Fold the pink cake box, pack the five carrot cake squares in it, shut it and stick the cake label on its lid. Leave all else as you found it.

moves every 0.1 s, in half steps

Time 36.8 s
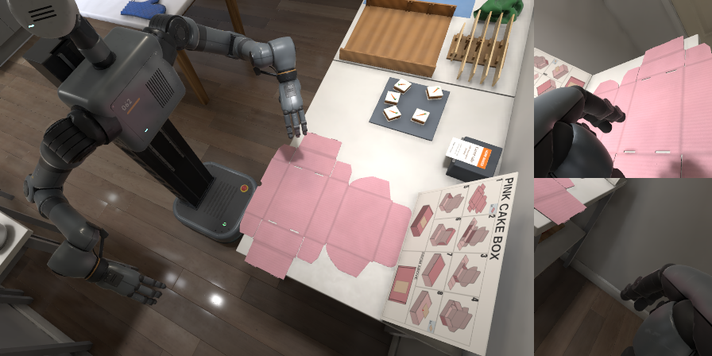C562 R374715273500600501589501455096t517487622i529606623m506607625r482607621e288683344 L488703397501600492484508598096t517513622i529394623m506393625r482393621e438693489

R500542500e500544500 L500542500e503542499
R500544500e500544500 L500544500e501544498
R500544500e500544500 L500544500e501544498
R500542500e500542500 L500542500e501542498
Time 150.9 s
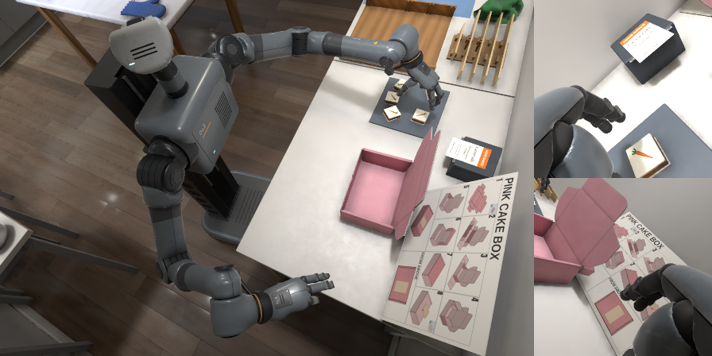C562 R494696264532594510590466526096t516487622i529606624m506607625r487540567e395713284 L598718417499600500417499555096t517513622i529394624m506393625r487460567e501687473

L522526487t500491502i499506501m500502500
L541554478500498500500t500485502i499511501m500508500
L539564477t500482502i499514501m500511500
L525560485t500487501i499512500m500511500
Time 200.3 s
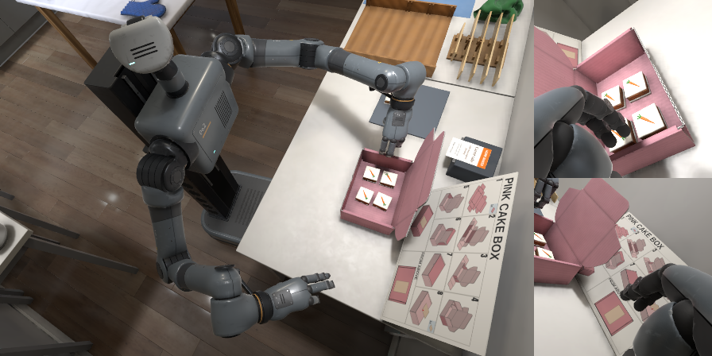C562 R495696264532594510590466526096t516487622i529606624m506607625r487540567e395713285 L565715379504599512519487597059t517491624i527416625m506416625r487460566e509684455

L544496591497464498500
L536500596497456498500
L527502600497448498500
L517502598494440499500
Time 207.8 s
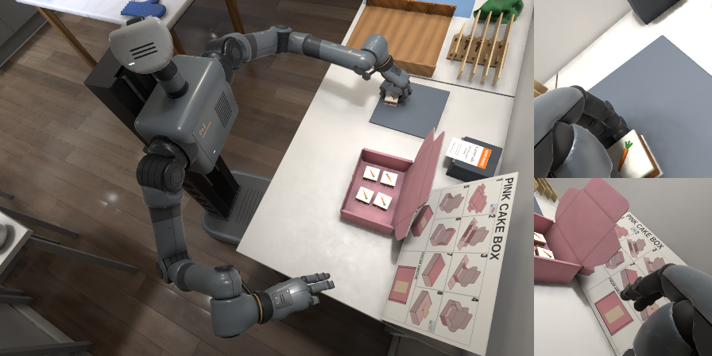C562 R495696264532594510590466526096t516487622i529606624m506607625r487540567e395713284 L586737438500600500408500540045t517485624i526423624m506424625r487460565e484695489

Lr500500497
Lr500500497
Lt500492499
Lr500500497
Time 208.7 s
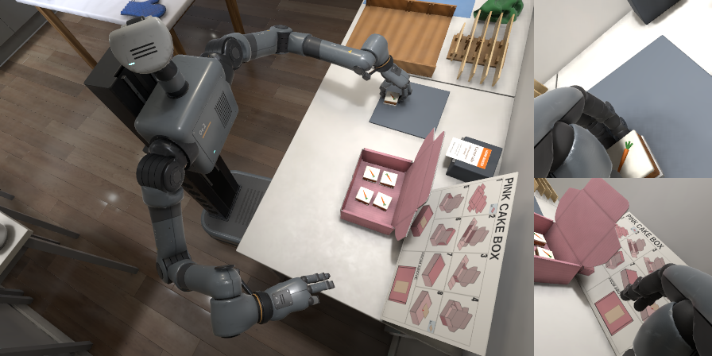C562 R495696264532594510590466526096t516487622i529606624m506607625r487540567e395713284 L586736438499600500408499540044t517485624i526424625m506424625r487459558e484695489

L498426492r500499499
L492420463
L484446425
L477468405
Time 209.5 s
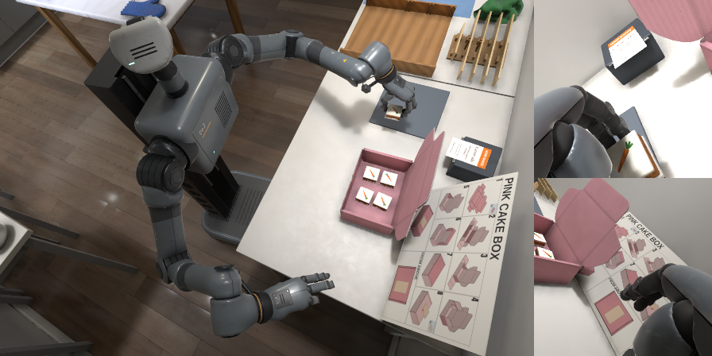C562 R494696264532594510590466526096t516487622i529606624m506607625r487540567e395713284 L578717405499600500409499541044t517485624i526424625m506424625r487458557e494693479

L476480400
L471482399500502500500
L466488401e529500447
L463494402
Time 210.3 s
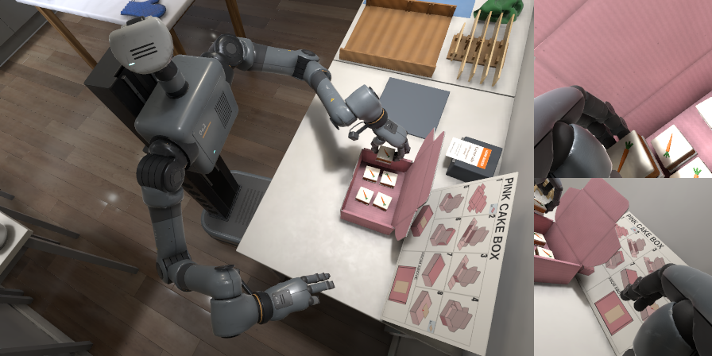C562 R495696264532594510590466526096t516487622i529606624m506607625r487540567e395713284 L562715362499600500409499542044t516485624i526424625m506424625r487458557e504696453

L459500404
L460498402
L462500403
L460504402t502491499r500499499e502488425
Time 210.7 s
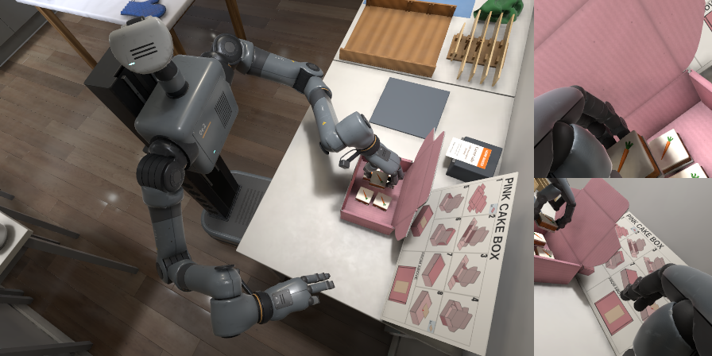C562 R495696264532594510590466526096t516487622i529606624m506607625r487540567e395713284 L553715340499600500409499542044t517485624i526424625m506424625r487458557e506696436

L459508404e500486426
L464522419
L471544439
L483568462
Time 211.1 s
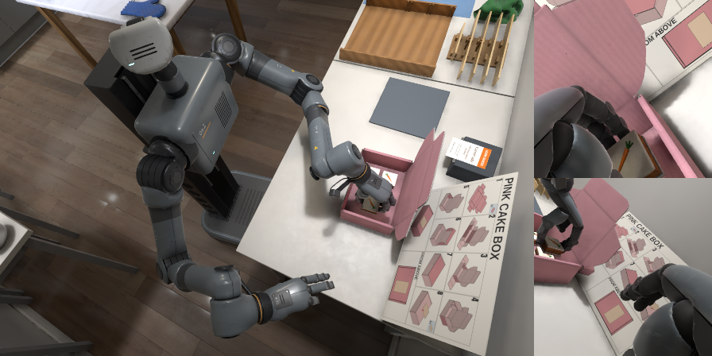C562 R494696264532594510590466526096t516487622i529606624m506607625r487540567e395713284 L546722324499600500409499542044t518485624i526424625m506424625r486457556e504695422

L497582485
L501578498
L502560501
L500536500t500492499
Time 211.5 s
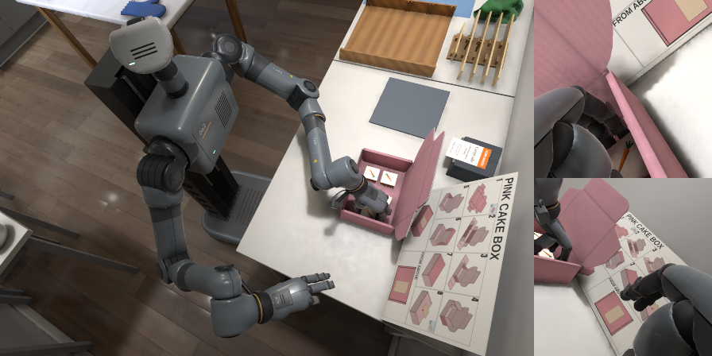C562 R495696264532594510590466526096t516487622i529606624m506607625r487540567e395713284 L546737323499600500409499542044t518485624i526424625m506424625r486457556e501700422

hold
L499502502
hold
hold
hold
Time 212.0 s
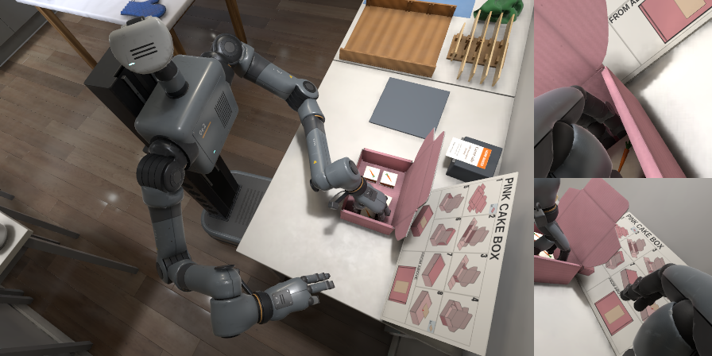C562 R494696264532594510590466526096t516487622i529606624m506607625r487540567e395713284 L546738323499600500409499542044t517485624i526424625m506425625r486457556e500701422

Lt500494499i500503499m500503499
Lt500499500i500501500m500501500
Lt500501500i500499500m500499500
Lt500501500i500498500m500498500
Lt500502500i500498500m500497500
Lt500502500i500497500m500497500
Lt500506500i501493500m500493500r500501503
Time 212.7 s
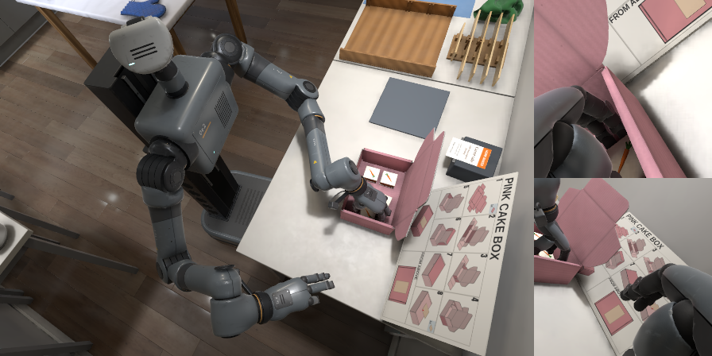C562 R494696264532594510590466526096t516487622i529606624m506607625r487540567e395713284 L546738323499600500409499542050t517488624i526422625m506421625r486457556e500701422

Lt500503500r500501505
Lr500501505
Li500499500r500501505
Lr500501505
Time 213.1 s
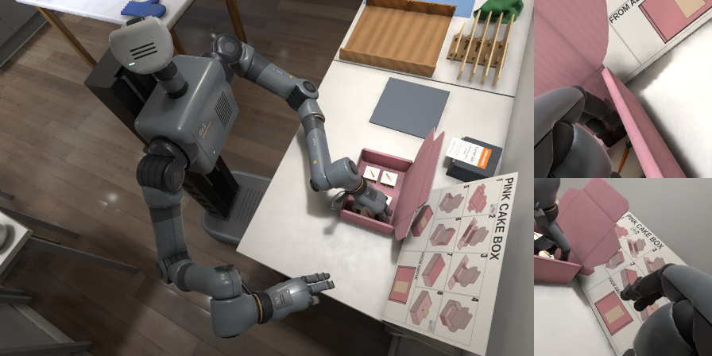C562 R494696264532594510590466526096t516487622i529606624m506607625r487540567e395713284 L546738323499600500409499542059t517491624i527416625m506416625r487459562e500701422

L502498501r500501505
hold
hold
L499486502
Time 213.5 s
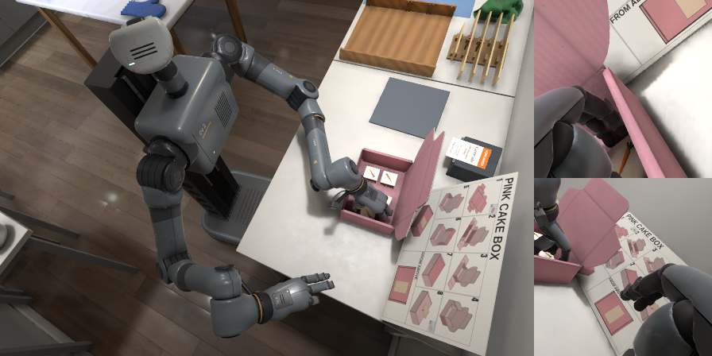C562 R494696264532594510590466526096t516487622i529606624m506607625r487540567e395713284 L546738323499600500409499542059t517491624i527416625m506416625r487460566e500701422

L499444502e514478499
L501408505e522466502
L506400517499500497500
L509412536499500495500
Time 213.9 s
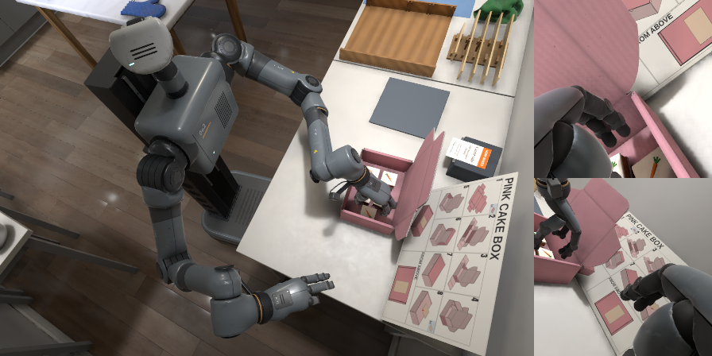C562 R494697264532594510590466526096t516487622i529606624m506607625r487540567e395713284 L547721325500600500409500542059t517491624i527416625m506416625r487460567e504695423

L518434564495500488500
L523456583494500487500
L525464584494500487500
L520470568497500489500e501500566
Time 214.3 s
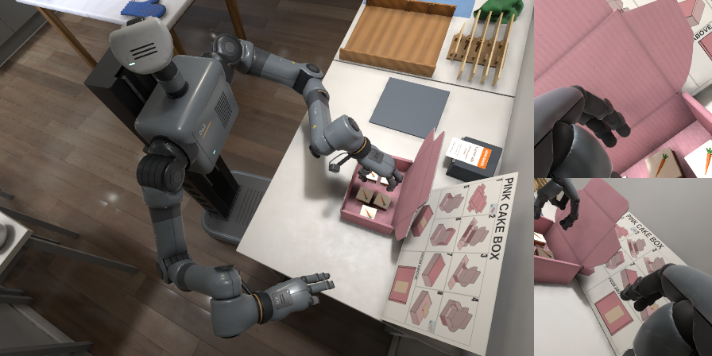C562 R495696264532594510590466526096t516487622i529606624m506607625r487540567e395713284 L551709340509599495410511542059t517491624i527416625m506416625r487460567e506696437

L512484535499500495500
hold
hold
L500500500
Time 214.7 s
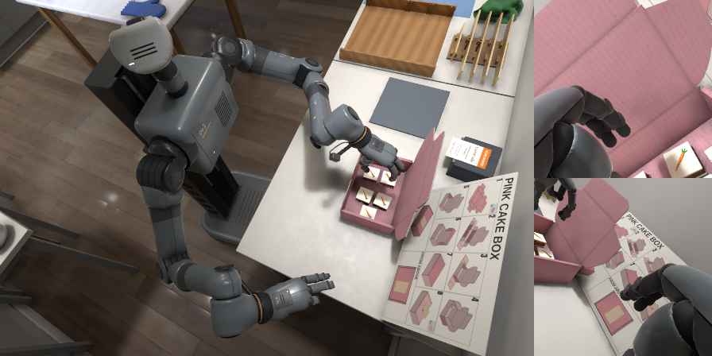C562 R495696264532594510590466526096t516487622i529606624m506607625r487540567e395713284 L553707344512599494410513542059t517491624i527416625m506416625r487460567e506696441

hold
hold
hold
hold
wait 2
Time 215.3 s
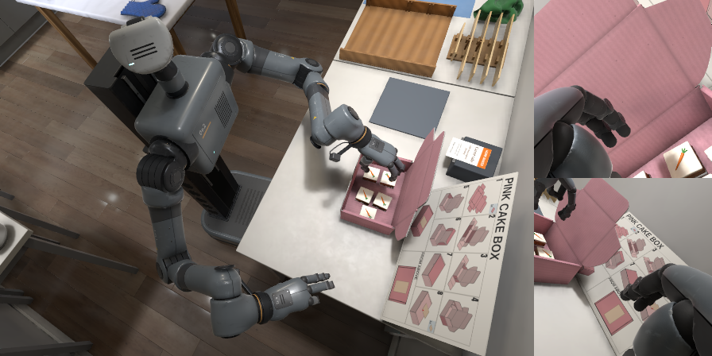C562 R494696264532594510590466526096t516487622i529606624m506607625r487540567e395713284 L553707345512599494410513542059t517491624i527416625m506416625r487460567e506696441

R525484533500508500500t500509502i500497501m500497500 L516490544484498507500t500496500i500503500m500504500
R552468565501516498500t500515502i499492501m500491500 L530480587469498514500t500495500i500505500m500505500
R565460582499520497500t500517501i499489501m500489500 L536478612461496519500t500495500m500505500
R569460587498522496500t500512500i499488500m500489500 L539478616461496519500t500498500i500501500m500501500
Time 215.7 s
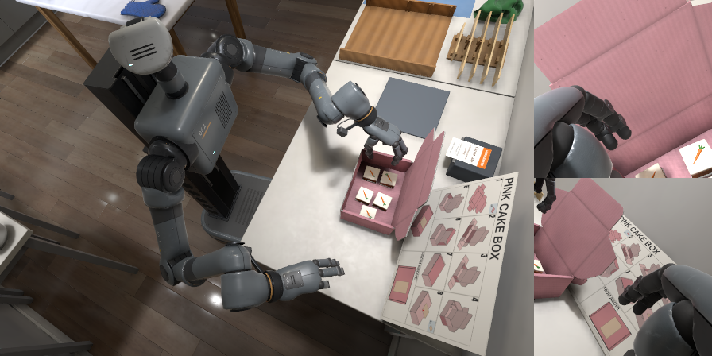C562 R504691275534594507592466517080t517501624i528597625m506599625r487540567e400713283 L558704359503597476408512538050t517486624i527420625m506420625r487460567e501700456

R567464579499520497500t500510500i499489500m500489500 L543480604463496520500t500492499i500503499m500504499r500500499
R566466574500520496500t500509500i499489500m500488500e569490494 L547480593461496519500t500499500i500501500m500502500r500501500
R566466574500520496500t500511500i499489500m500488500e575488498 L559480588460496521500t500494499i500504499m500504499r500500499
R567466579500520496500t500506500i499489500m500488500e582482502 L570480586459496522500t500503500i500500501m500499500r500500501
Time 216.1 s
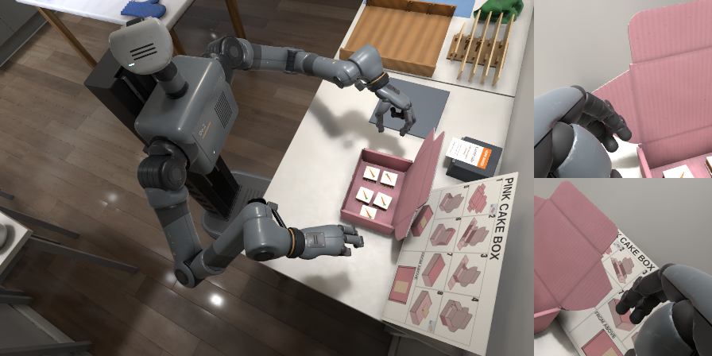C562 R519683291536593501593464502054t517513624i527583625m506584625r487540567e414710281 L568699379490585449406509532044t517482623i526422624m506423624r487460566e493703470

R568468577499520497500t500503500i500496500m500495500 L580482577457496521500
R568472573499520497500t500498500 L585488557458496520500
R567472572500520496500t500504499i500498499m500498499 L590494516461496519500
R567468575500520496500t500501500i500497500m500497500 L593500480467496517500i500500499
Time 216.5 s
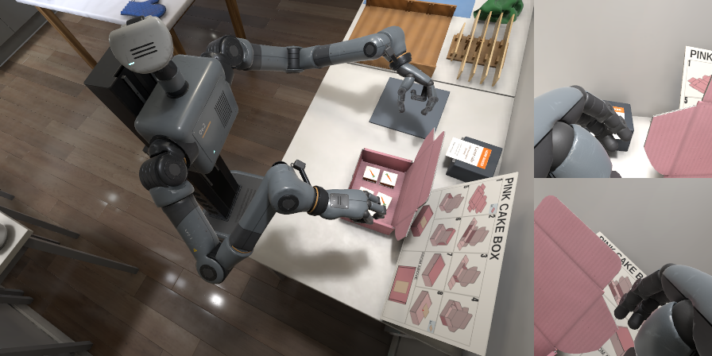C562 R534677307538592495592462488046t517516624i526578625m506579625r487540567e434704284 L587695390480563425404503528047t517485623i526422625m506422624r487460567e496702466

R567468575499520497500t500503500m500497500 L579504465475496511500
R565466575499520497500t501509499i500495500m500494499r500500498 L558504465482498508500
R562466576500520496500t501500500i500500499m500499500r500499500 L529502478491498504500
R562466576500520496500t500498500i500501500m500501500r500500501
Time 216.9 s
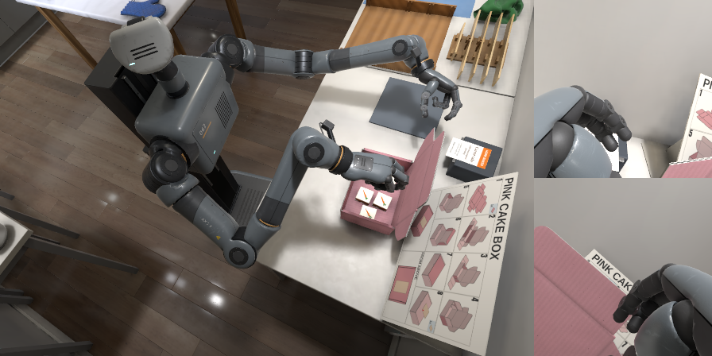C562 R549669323538592489588460474035t517522623i526573624m506573624r487540566e454695293 L600695383476549416404500527047t517485623i526422624m506422624r487460567e503697455

R570466571499518497500r500500501 L498500499
R579466558499518497500
R588476520499512497500
R592490485499504497500
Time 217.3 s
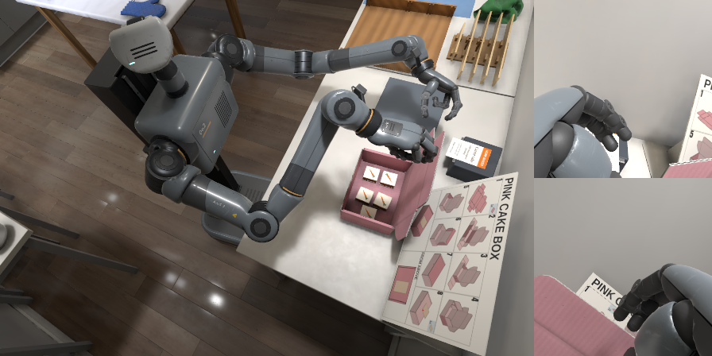C562 R566663334537591483583459463041t517518623i526576625m506576624r487540567e469683306 L599695383477550416403500526047t517485623i526422624m506422624r487460567e503697455

R580510466
R561530467
R532554482
R506564497e484532488
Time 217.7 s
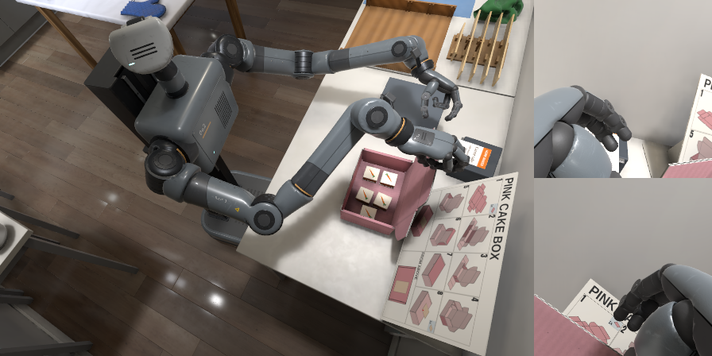C562 R579668329538591483583459463041t517518623i526576625m506576624r487540567e471681309 L599695383477550416403500526047t517485623i526422624m506422624r487460567e503697455

R497544501
R497516498
hold
hold
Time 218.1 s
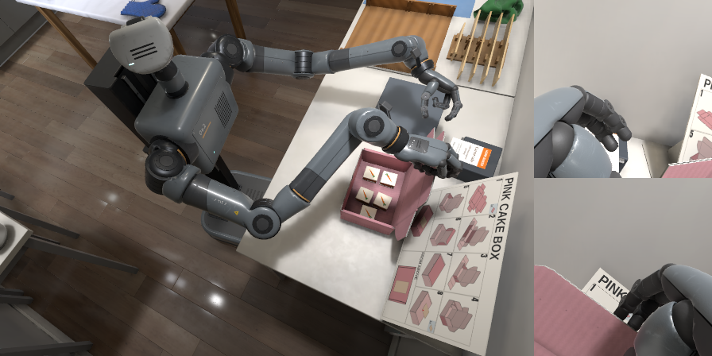C562 R579674329538591483583458463041t517518623i526576625m506576624r487540567e469684307 L599695383477550416403500526047t517485623i526422624m506422624r487460567e503697455

hold
hold
Rt500505500i500495500m500495500
R500500500
Rt500505500i499495500m500495500
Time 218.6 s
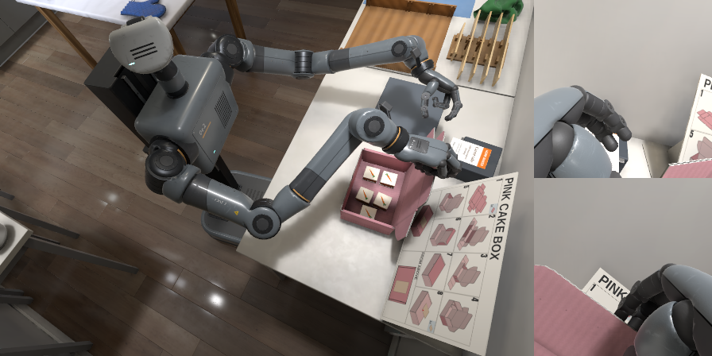C562 R579674329538591483583458463033t517522623i526572625m506571624r487540567e469684307 L599695383477550416403500526047t517485623i526422624m506422624r487460567e503697455

Rt500504500i499495500m500495500
Rt500503500i499495500m500495500
R500500500t500503500i499494500m500495500
Rt500504500i499494500m500495500
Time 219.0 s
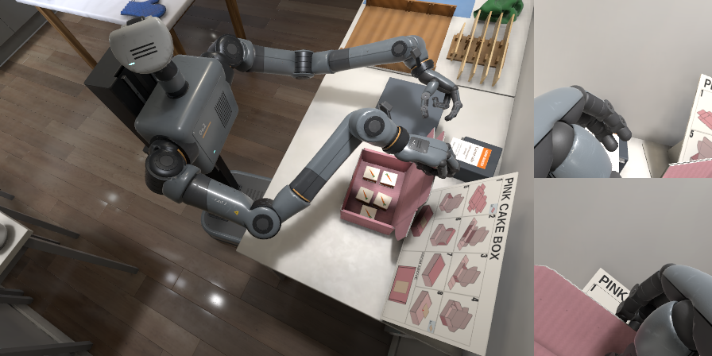C562 R579674329538591483583458463023t517526623i525565625m506566625r487540567e469684307 L599695383477550416403500526047t517485623i526422624m506422624r487460567e503697455

Rt500504500i499494500m500495500
Rt500504500i499494500m500495500
Rt500504500i499494500m500495500
Rt500504500i499494500m500495500
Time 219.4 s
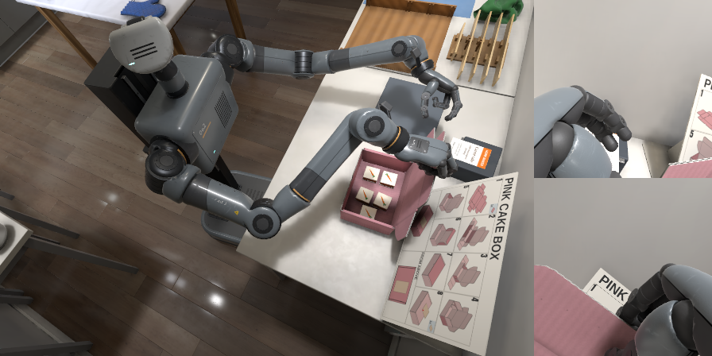C562 R579674329538591483583458463012t517530624i524558625m506559625r487540567e469684307 L599695383477550416403500526047t517485623i526422624m506422624r487460567e503697455

Rt500505500i499494500m500495500
Rt500505500i499494500m500495500
Rt499500500i500497499m500495500
Rt500504499i500495498m500499499
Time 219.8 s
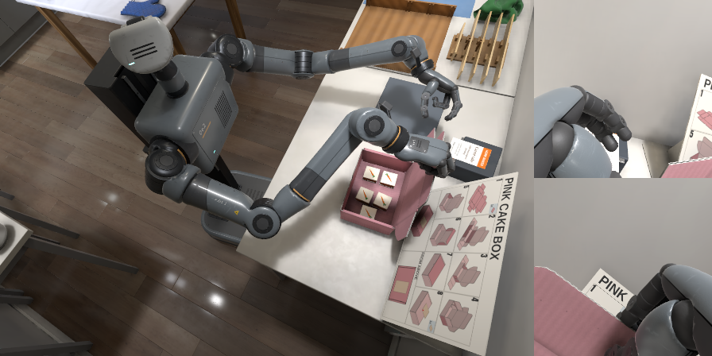C562 R579674329538591483583458463007t517530624i524554626m506553625r487540567e469684307 L599695383477550416403500526047t517485623i526422624m506422624r487460567e503697455

R498504499t501513496i499491496m500497497r500500498
Rt502522493i499492496m500495496r500500497
Rt503524492i499493496m500494497r500500497
R492506502495500488500i500494497r500500497
